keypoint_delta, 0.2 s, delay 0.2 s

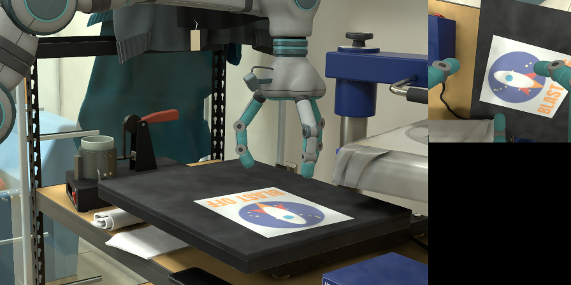R 134 289 1179, 1 100 -7, -30 7 95, 125, tips 0 -78 179, 60 35 179, -60 35 179. Camera 408, 0 22 98, 100 -2 0

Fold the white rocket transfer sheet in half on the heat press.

R521576510515501536498499461t500515500i484490500m516491500
